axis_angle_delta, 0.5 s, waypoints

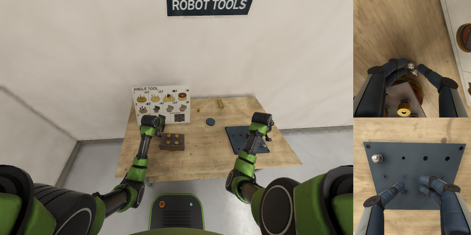R 496 -515 71, 0 0 -100, -17 99 0, 30, tips 0 -24 146, 12 23 146, -12 23 147. L 560 115 35, 0 1 -100, 88 -48 0, 21, tips 0 20 146, 12 -18 147, -12 -18 147. Base. Head 0 52. Camera 109 -1 786, 62 0 -79, 0 -100 0

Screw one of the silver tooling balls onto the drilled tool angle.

right gripper: 3.0; thumb: 0.0 0.0 0.0; index: 0.0 0.0 0.0; middle: 0.0 0.0 0.0
left position: -0.4 -0.8 -1.5; rotation: -0.41 -0.75 0.52 0.1; gripper: 2.1; thumb: 0.0 0.0 0.0; index: 0.0 0.0 0.0; middle: 0.0 0.0 0.0
head: -0.1 0.0
